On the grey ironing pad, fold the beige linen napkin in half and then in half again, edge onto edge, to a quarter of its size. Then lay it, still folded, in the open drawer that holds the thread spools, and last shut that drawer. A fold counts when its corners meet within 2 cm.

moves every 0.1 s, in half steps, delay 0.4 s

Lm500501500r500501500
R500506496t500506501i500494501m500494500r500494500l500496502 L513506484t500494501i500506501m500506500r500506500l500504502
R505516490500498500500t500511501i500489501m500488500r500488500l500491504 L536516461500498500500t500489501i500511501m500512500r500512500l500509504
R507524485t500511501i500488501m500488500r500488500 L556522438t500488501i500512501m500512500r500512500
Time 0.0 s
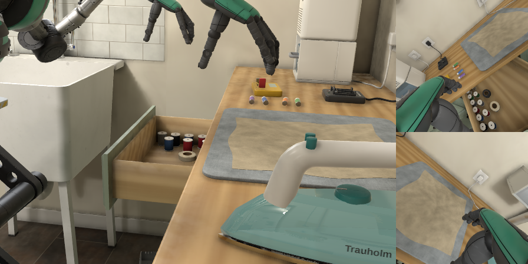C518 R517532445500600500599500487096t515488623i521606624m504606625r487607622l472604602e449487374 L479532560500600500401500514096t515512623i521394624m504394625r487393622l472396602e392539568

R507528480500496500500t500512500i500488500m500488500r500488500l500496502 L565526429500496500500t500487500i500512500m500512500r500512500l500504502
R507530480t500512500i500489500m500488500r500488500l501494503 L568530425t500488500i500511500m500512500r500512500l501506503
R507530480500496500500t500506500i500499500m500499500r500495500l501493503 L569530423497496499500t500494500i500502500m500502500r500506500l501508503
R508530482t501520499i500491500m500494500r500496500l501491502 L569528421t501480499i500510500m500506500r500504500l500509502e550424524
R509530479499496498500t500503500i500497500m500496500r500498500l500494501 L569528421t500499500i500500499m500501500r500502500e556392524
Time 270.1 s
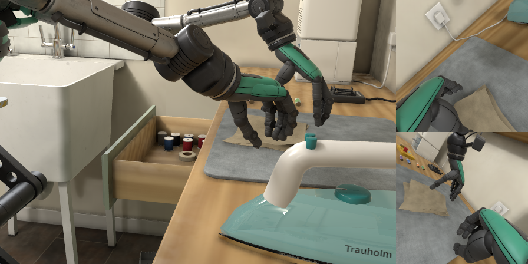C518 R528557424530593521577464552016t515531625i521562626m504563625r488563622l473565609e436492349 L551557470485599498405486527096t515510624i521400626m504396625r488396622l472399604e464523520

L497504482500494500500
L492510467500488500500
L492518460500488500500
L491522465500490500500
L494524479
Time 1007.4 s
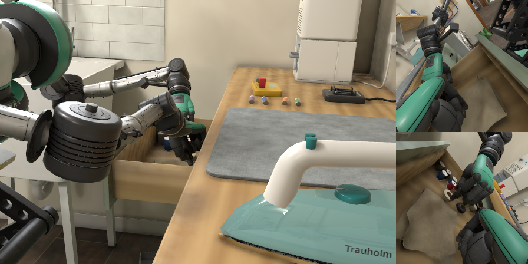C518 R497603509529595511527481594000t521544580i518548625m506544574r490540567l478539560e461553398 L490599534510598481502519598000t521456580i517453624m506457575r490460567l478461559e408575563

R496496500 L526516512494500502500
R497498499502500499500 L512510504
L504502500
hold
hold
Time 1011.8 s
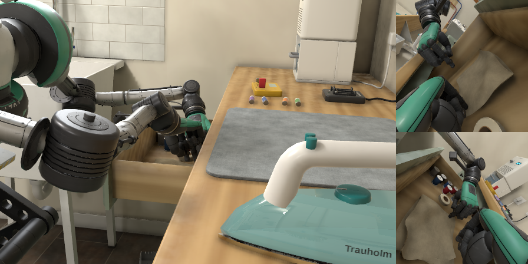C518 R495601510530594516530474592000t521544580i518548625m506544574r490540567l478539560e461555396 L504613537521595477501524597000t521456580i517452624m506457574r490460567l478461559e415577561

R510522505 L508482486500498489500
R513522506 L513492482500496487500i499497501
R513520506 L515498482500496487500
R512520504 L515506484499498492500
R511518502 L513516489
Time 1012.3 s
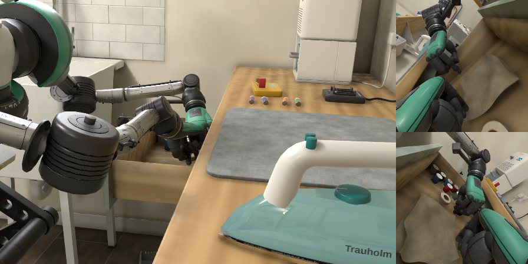C518 R496604511527595517533475591000t521544580i518548625m506544574r490540567l478539560e460557398 L504608537522595477501523597000t521456580i518456623m506457575r490460567l478461559e415576562

R509514501 L511520494499500498500
R504510500 L506520498
R501508502 L501516497
R500504500
hold
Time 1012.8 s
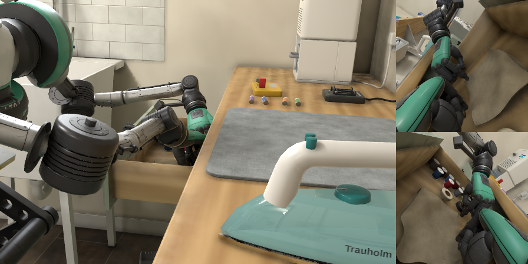C518 R500610512527595517533475591000t521544580i518548625m506544574r490540567l478539560e459559400 L508609533530593477501523597000t521456580i517453624m506457575r490460567l478461559e415579560

hold
hold
hold
L500500500
L500502500
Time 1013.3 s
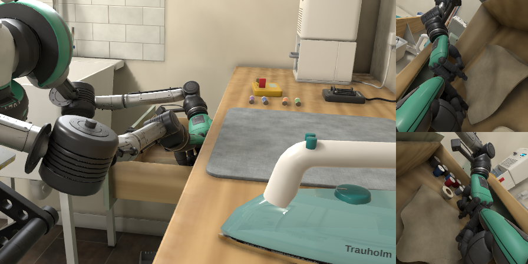C518 R500612512527595517533474591000t521544580i518548625m506544574r490540567l478539560e459559401 L509612532531592477501524597000t521456580i517453624m506457575r490460567l478461559e415580559

hold
L500502500
L500502500
L500502500
L498502501
L498502501
L500502500
L500502500
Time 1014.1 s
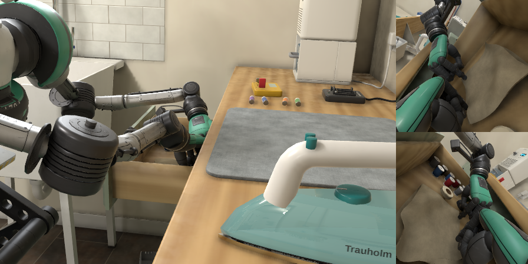C518 R500612512527595517533474591000t521544580i518548625m506544574r490540567l478539560e459559401 L509613532531592477501524597000t521456580i517453624m506457575r490460567l478461559e415580559

L500502500
L500504500
hold
L500502500
L500502500
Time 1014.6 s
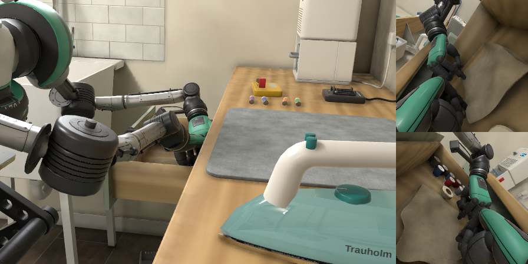C518 R500612512527595517533474591000t521544580i518548625m506544574r490540567l478539560e459559401 L509613532531592477501524597000t521456580i517453624m506457575r490460567l478461559e415580559

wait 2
R500506500 L500502500
R500512500
R500514500
R500512500
R500508500
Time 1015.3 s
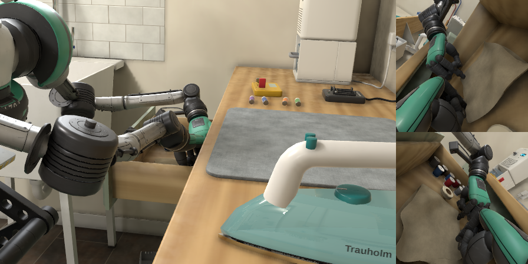C518 R500612512527595517533474591000t521544580i518548625m506544574r490540567l478539560e459559401 L509614532531592477501524597000t521456580i517453624m506457575r490460567l478461559e415580558

hold
hold
hold
hold
R500500500
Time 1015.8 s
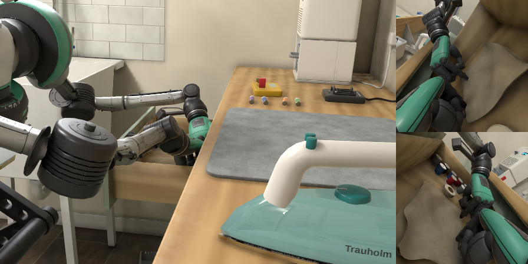C518 R500615512527595517533474591000t521544580i518548625m506544574r490540567l478539560e458561401 L509614532531592477501524597000t521456580i517453624m506457575r490460567l478461559e415580558

R500502500 Li500501499
R500504500 Li500502499
Li501504499
R500504500i499500500 Li501505498
hold
R500504500 Li500502499
hold
Li500502499
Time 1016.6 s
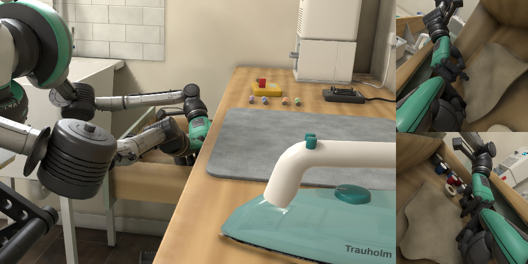C518 R500615512527595517533474591000t521544580i518548625m506544574r490540567l478539560e458561402 L509614532531592477501524597000t521456580i518454624m506457575r490460567l478461559e415580558

Ri500501500
Li501503499
hold
Ri499502501 Li501504498
hold
R500502496 Li500504498
R499502492 Li500504498
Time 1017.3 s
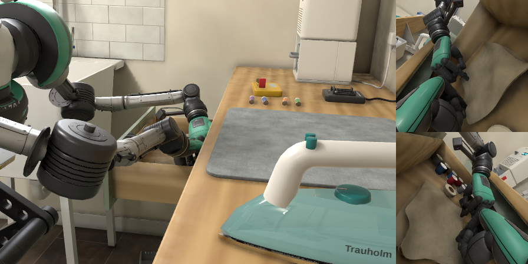C518 R500615512528595517533474591000t521544580i517547624m506544574r490540567l478539560e458561402 L509614532531592477501524597000t521456580i518456623m506457575r490460567l478461559e415580558

R500502487
R499502485 Li501504498
R501502485
R499502485i500497499 L498502501
R500502487
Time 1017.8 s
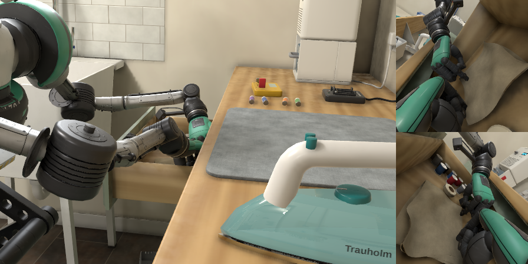C518 R500615511528595517533474591000t521544580i517550625m506544574r490540567l478539560e458561401 L509614532531592477501524597000t521456580i518459621m506457575r490460567l478461559e415581558

Ri500496499 Li500503499
hold
R500502500i501496499
hold
Ri500497499
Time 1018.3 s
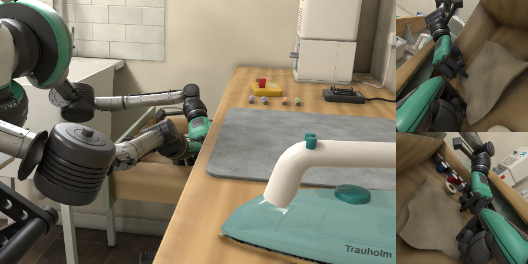C518 R500615508527595517533474591000t521544580i517550625m506544574r490540567l478539560e458561397 L509614532531592477501524597000t521456580i519460621m506457575r490460567l478461559e415581558

hold
Li500502499
Li500501499
hold
R499502496 Li499499500
R500502494 Li499499501
R500502494 Li499499501
R500502496
Li499499500
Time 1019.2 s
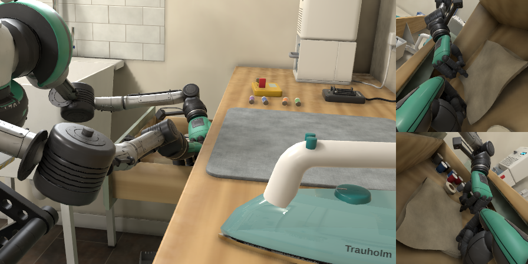C518 R500615508527595517533474591000t521544580i517548625m506544574r490540567l478539560e459561397 L509614532531592477501524597000t521456580i519460621m506457575r490460567l478461559e415581558

hold
Li498498500
Li498496501
R499498498
R498490501 Li498495501
R499478503
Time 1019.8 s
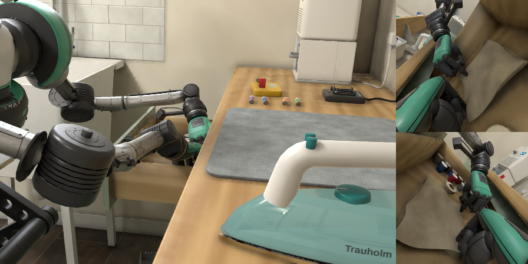C518 R499615507527595517533474591000t521544580i517548624m506544574r490540567l478539560e459561396 L509614532531592477501524597000t521457580i518456623m506457575r490460567l478461559e415580558

R496470506i499500500 Li497495501
R492468507i500501500 Li498497500
R490468508i500502501 Li498497501
R488468507 Li498496501
R488470507i500502501
R488472507 Li498496501
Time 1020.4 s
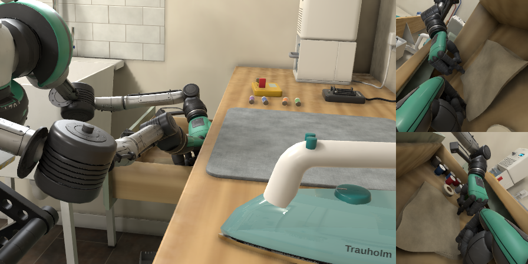C518 R499612507527595517533474591000t521544580i517546624m506544574r490540567l478539560e459559396 L509614532531592477501524597000t521457580i518455624m506457575r490460567l478461559e415580558

R488472507
R491478504 Li497495501
R494488502
Li497495501
Li497494501
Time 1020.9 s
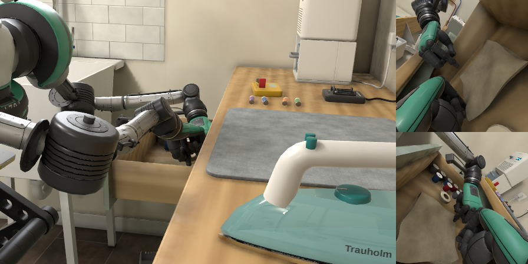C518 R496603509527595517533474591000t521544580i518548625m506544574r490540567l478539560e460556396 L509614532531592477501524597000t521456580i517454624m506457575r490460567l478461559e415580558

hold
R503504501 Li497494502
R506514500 Li497493502
R508524499 Li497495501
R511528500
R513528500 Li498499500
R513528500 Li498501500
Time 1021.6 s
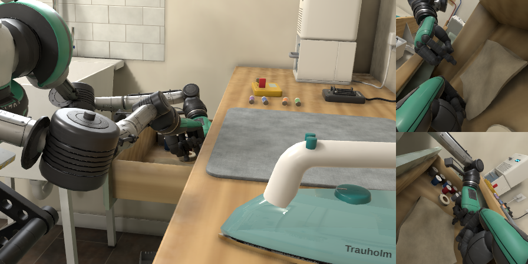C518 R495601510527595517533474591000t521544580i518548625m506544574r490540567l478539560e461555396 L509614532531592477501524597000t521456580i517452625m506457575r490460567l478461559e415580558

R512528498 Li499502499
R508528499
R508528499
R506524500 Li498498500
R504516499 Li498498500
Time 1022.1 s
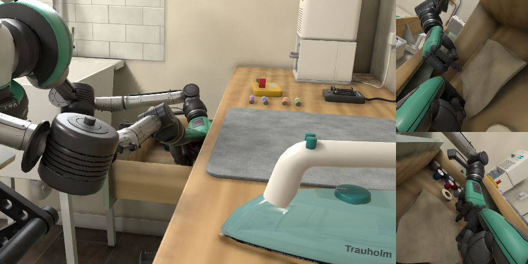C518 R498608510527595517533475591000t521544580i518548625m506544574r490540567l478539560e460557397 L509614532531592477501524597000t521456580i517449626m506457574r490460567l478461559e415580558

R500508500 L500502500
hold
hold
hold
Li498497501
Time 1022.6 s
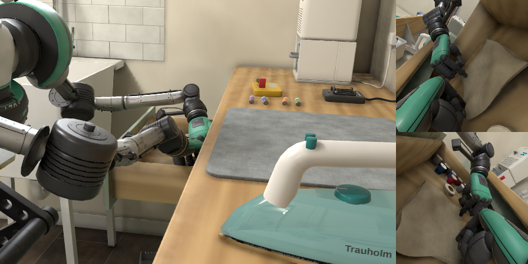C518 R500614510527595517533474591000t521544580i518548625m506544574r490540567l478539560e459560399 L509614532531592477501524597000t521456580i517453624m506457575r490460567l478461559e415581558

R500500500
R500502500 Li498497501
hold
R500504500
Ri499500500 Li498499500
R500504500
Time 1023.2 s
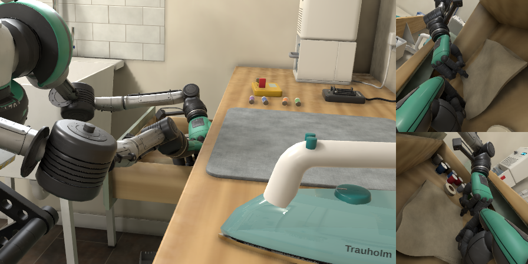C518 R500615510527595517533474591000t521544580i518548625m506544574r490540567l478539560e459560399 L509614532531592477501524597000t521456580i517451625m506457575r490460567l478461559e415581558

R500504500 Li499500500
hold
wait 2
R500504496i500501500 Li499500500
R502502493
R503502490
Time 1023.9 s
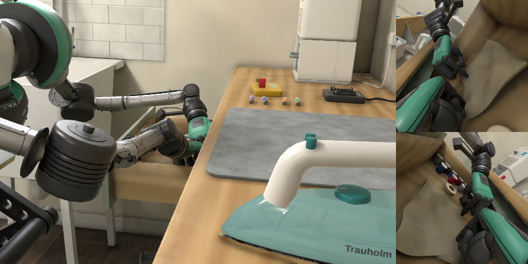C518 R500615510527595517533474591000t521544580i517547624m506544574r490540567l478539560e459560399 L509614532531592477501524597000t521456580i517451625m506457574r490460567l478461559e415580558

R505504490i499503501 Li499501500
R505504490i499503501
R504502492
hold
R503504497i500499500
Li499502499
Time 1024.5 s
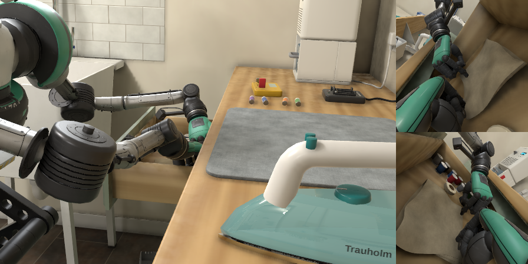C518 R500615509527595517533474591000t521544580i517547624m506544574r490540567l478539560e459560397 L509614532531592477501524597000t521456580i517451625m506457575r490460567l478461559e415581558

Ri500498499
Ri500497499
R501498497
R499488498i500496499 Li500503499
R496478501
R493470505i500499500
R491468505i500501500 Li500503498
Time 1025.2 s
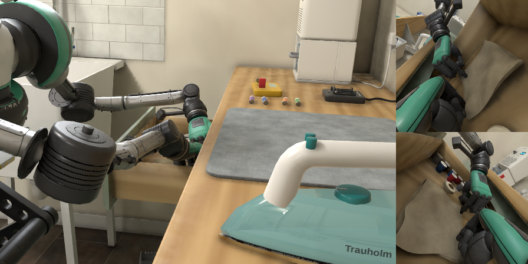C518 R500615507527595517533474591000t521544580i517550625m506544574r490540567l478539560e459560397 L509614532531592477501524597000t521456580i517451625m506457575r490460567l478461559e415581558

R487468505 Li500503498
R485470506 Li500503498
R486470508i500499500 Li500504499
R486472508 Li500505498
R486474508i500499500 Li501506498
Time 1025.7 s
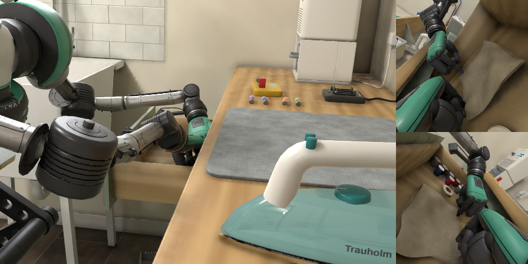C518 R499610508527595517533474591000t521544580i517547624m506544574r490540567l478539560e460558396 L509614532531592477501524597000t521456580i517453624m506457575r490460567l478461559e415581558

R489480504i500501500 Li501505498
R494488502 Li501504498
hold
Ri500502501 Li500502499
Ri500502501
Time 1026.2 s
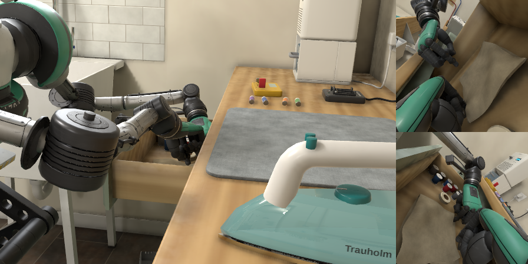C518 R495603509527595517533474591000t521544580i517547624m506544574r490540567l478539560e461555396 L509614532531592477501524597000t521456580i518457622m506457575r490460567l478461559e415581558

R501504502
R506514504
R511524507
R514528508 Li499500500
R514528508
